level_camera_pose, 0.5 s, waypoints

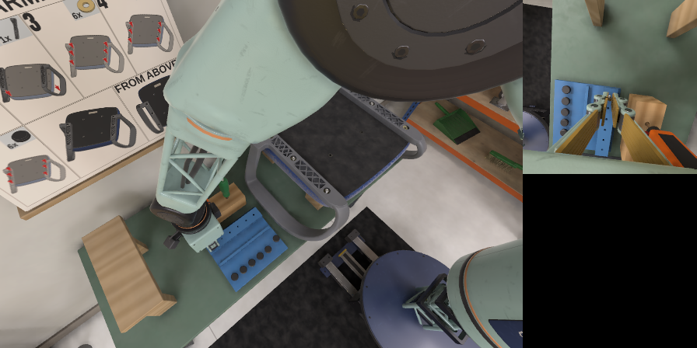R -167 771 198, -1 100 0, -62 -1 78, 9. Base. Camera 841, -1 87 50, 100 1 0
R458693300499600500438499578009 B500500500

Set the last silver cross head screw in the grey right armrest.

R466676304499600500438500578000
